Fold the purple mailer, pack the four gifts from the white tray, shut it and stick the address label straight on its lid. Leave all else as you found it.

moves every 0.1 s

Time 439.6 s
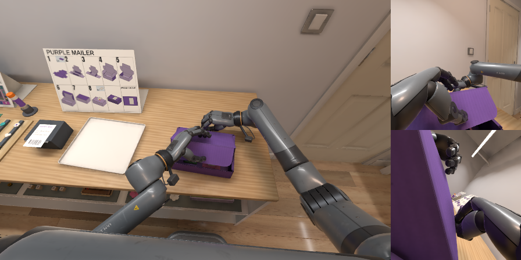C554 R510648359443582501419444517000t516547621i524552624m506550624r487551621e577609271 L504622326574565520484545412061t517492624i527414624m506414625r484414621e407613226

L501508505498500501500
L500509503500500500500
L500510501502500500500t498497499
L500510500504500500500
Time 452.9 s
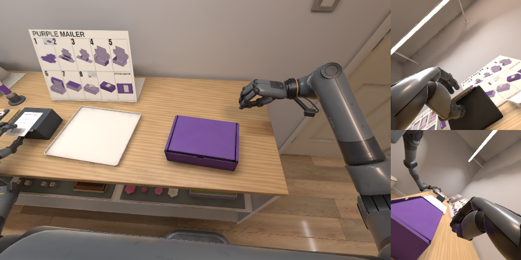C554 R542605353443582501419444516000t516547621i524552624m506550624r487551621e600598264 L332621337506529596498596471039t517481624i526426624m506425625r485425621e390601241

hold
Li500504500m500505500r500505500
Lt500496500i500504500m500505500r500505500
Lt500496500i500504500m500505500r500505500
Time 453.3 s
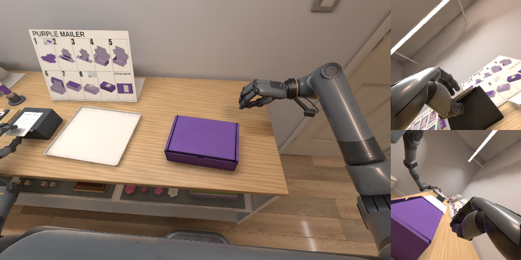C554 R542605353443582501419444517000t516547621i524552624m506550624r487551621e600598264 L332621337506529596498596471027t517475624i526431624m506432625r486432621e390601241

Lt500496500i500504500m500505500r500506500
Lt500496500i500504500m500505500r500506500
Lt500496500i500504500m500505500r500506500
Lt500496500i500504500m500505500r501506500
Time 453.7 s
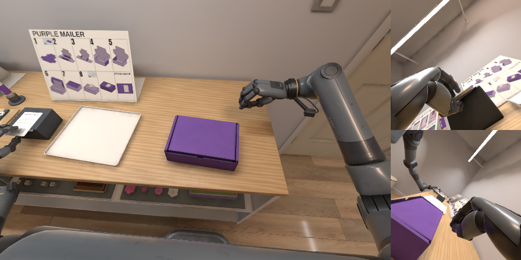C554 R542605353443582501419444517000t516547621i524552624m506550624r487551621e600598264 L332621337506529596498596471017t517470624i525436625m506438625r486439621e390601241

Lt500496500i500504500m500505500r501506500
Lt500495500i500505500m500505500r501506500
Lt500495500i500505500m500505500r501506500
Lt500495500i500505500m500505500
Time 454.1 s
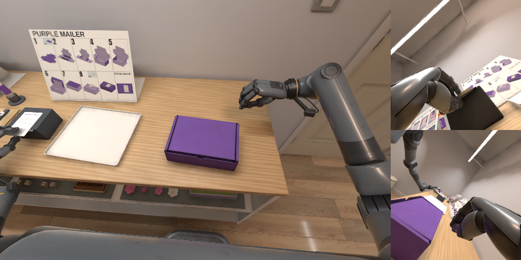C554 R542605353443582501419444517000t516547621i524552624m506550624r487551621e600598264 L332621337506529596498596471007t517465624i525440625m506444625r487446621e390601241

Lt500495500i500505500m500505500r500502499
Lt500495500i500505500m500501500r500501499
Lt500499500i500502500m500502499r500502499
Lt501494498i500502499m500503498
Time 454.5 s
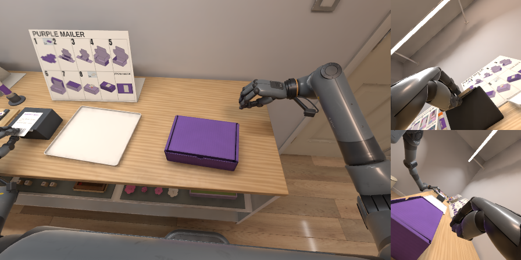C554 R542605353443582501419444516000t516547621i524552624m506550624r487551621e600598264 L332621337506529596498596472000t517462624i524446625m506446625r487447621e390601241

Lt501488495i500505497m500506497
Lt502484494i499507497m500506497r500503499
Lm500506497
Lm500507497
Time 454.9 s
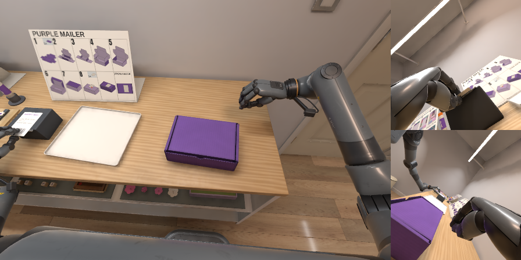C554 R542606353443582501419444517000t516547621i524552624m506550624r487551621e600598264 L332621337506529596498596472000t517460623i524447624m506447625r487448621e390601241

L500499498
L500498497
L499498496
L499497495
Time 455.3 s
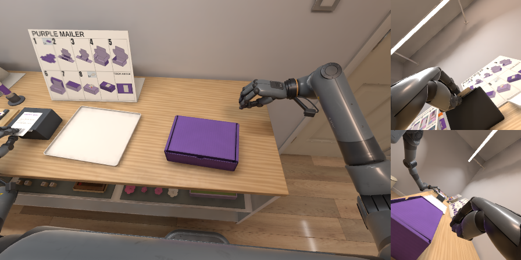C554 R542606353443582501419444517000t516547621i524552624m506550624r487551621e601598263 L332620336506529596498596471000t517460623i524447624m506447625r487448621e390601240

L500496494
R500499499 L499496493
L499494493
R500500500 L500490495
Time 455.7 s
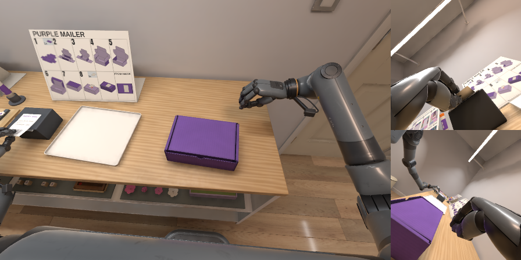C554 R542605353443582501419444516000t516547621i524552624m506550624r487551621e600598264 L331619335506529596498596471000t517459623i524447624m506447625r487450621e389601237

L501489495
L501489494
L500493495
hold
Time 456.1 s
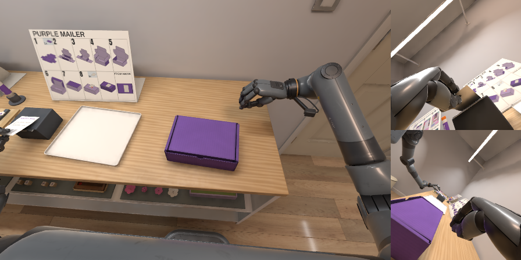C554 R542605353443582501419444516000t516547621i524552624m506550624r487551621e600598264 L331615332506529596498596471000t517459623i524447624m506447625r487450620e389600232

L500499501
hold
hold
hold
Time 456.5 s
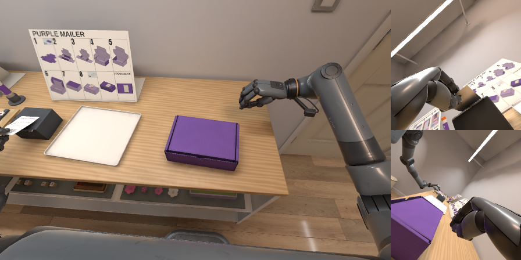C554 R542605353443582501419444517000t516547621i524552624m506550624r487551621e600598264 L331614332506529596498596471000t517459623i524447624m506447625r487450620e389600232

R500500500 L500498500
Re498496499 L500495500e501494500
R500501500e497492499 L500490500e501489501
Re497489498 L500486500e501486501
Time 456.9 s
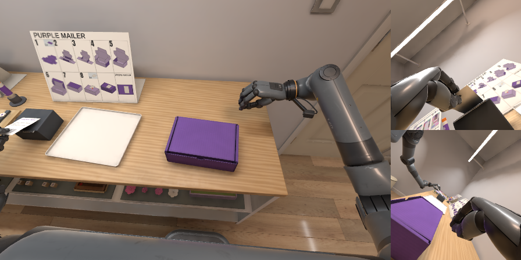C554 R542608353443582501419444516000t516547621i524552624m506550624r487551621e600598263 L331614332506529596498596471000t517459623i524447624m506447625r487450620e389600232

Re497488498 L500484499e500484500
Re497486498 L500482500e500482500
Re496485498 L500481500e500481500
Re496485498 L500481500e500480500
